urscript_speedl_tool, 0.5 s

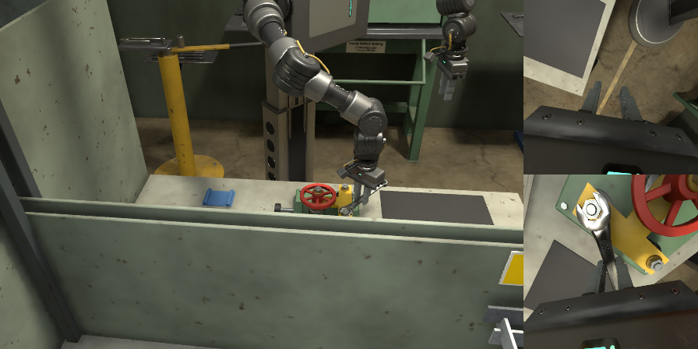R 266 911 1077, 0 100 1, -69 -1 72, 19. L 551 690 1313, 0 100 0, -6 0 100, 33. Camera 1019, -2 60 80, 100 4 0

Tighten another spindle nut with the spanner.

speedl(in_tool([0.035, -0.102, -0.005, 0.01, 0.00, 1.33]), a=5) # right
rq_move(255) # right
speedl(in_tool([0.000, 0.000, 0.000, 0.00, 0.00, 0.00]), a=5) # left
rq_move(178) # left
